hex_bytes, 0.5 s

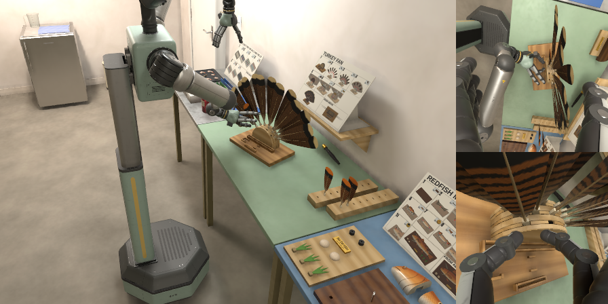R 140 991 1821, 91 41 4, 35 -72 -60, 21, tips 0 -20 144, 23 102 129, 0 18 146, -23 102 129. L 10 557 1921, 0 100 -1, 89 0 47, 126, tips 0 76 145, 23 -74 147, 0 -74 147, -23 -74 147. Base. Camera 1120, 1 54 84, 100 -1 0

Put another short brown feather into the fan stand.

549ACD8F08EB79A966D688008008008008008008008008008008008007FB7FF7FF800800800000800800800800800800800800800800800800800800800
